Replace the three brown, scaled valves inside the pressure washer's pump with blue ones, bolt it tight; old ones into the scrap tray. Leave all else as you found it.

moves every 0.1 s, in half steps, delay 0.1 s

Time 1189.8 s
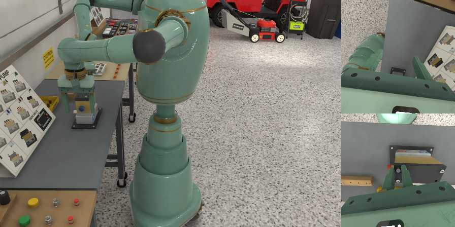C530 R413646563500600501538501408017e400555624 L426630472499600500400499495077e489559439

R500498500500430500500
R500500500500456498500
R500500502500482500500
hold
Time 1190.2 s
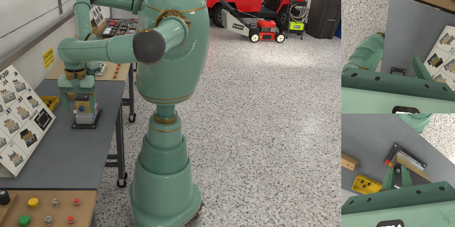C530 R413646562501600501575500434017e401552622 L426630472499600500400499495077e489559439

R500500500500500500500
hold
hold
R502498500500500500489
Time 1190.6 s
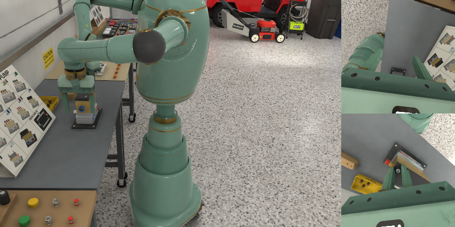C530 R413646562500600501576500435017e401552622 L426630472499600500400499495077e489559439

hold
hold
hold
R500498502500512500500
R500498500500534500500
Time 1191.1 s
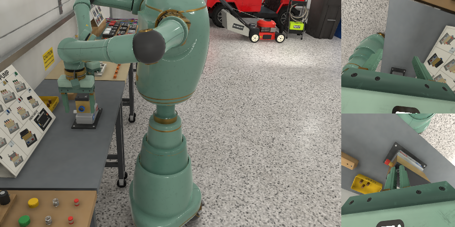C530 R413646562500600501576500435009e401552622 L426630472499600500400499495077e489559439

R500498500500558500500
R500498500500582500500
R500498500500598500500
R500498500500604502500
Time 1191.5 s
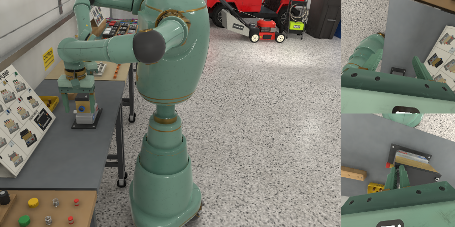C530 R413646562501600501542500409009e401554623 L426630472499600500400499495077e489559439

R500500500500604502500
R502500500498602500500
R502500500498602500500
R502498500500602500500e497528515
